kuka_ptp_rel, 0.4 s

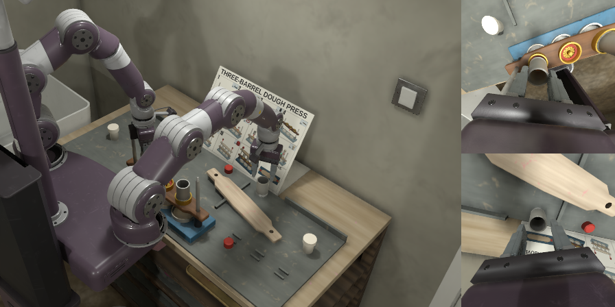R joints 1 61 15 57 0 48 -20, 584 -199 96, -1 0 -100, -33 94 0, 49. L joints -21 2 47 105 0 26 167, 341 81 183, 0 0 -100, -56 -83 0, 40. Torso joints 774. Base. Camera -467 -836 1226, 61 45 -65, 62 -78 4

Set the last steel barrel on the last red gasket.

R: PTP_REL {A1 0.02, A2 0.56, A3 0.00, A4 -0.39, A5 -0.05, A6 -0.27, A7 -0.78}
L: PTP_REL {A1 -0.01, A2 0.11, A3 0.05, A4 -0.07, A5 0.00, A6 -0.08, A7 0.01}
L: GRIP(36.1)
